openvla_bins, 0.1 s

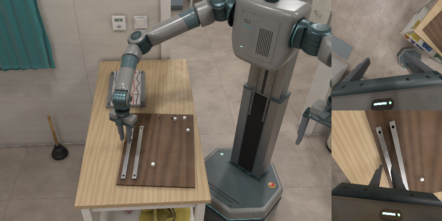R -198 142 1674, 1 76 65, 89 29 -35, 31. L 485 128 1059, 0 76 65, -73 -44 52, 128. Base. Camera 1262, 0 -76 -65

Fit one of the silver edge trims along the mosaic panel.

129 139 115 128 114 116 62 128 128 128 128 128 128 255 128 128 128
